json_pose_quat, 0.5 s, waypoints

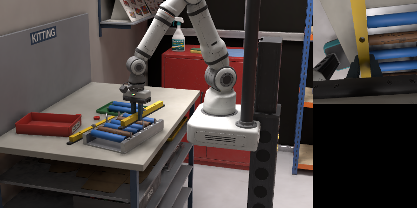R 373 231 126, 0 0 -100, 97 -24 0, 20. Base. Camera -233 2004 780, 27 -91 -30, -96 -28 0
{"arm": {"position": [0.373, 0.231, 0.126], "rotation": [0.003, -0.786, -0.618, -0.001], "gripper": 0.020}, "base": [0.000, 0.000, 0.000]}

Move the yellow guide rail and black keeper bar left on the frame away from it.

{"arm": {"position": [0.369, 0.048, 0.127], "rotation": [-0.003, -0.761, -0.648, -0.002], "gripper": 0.009}}
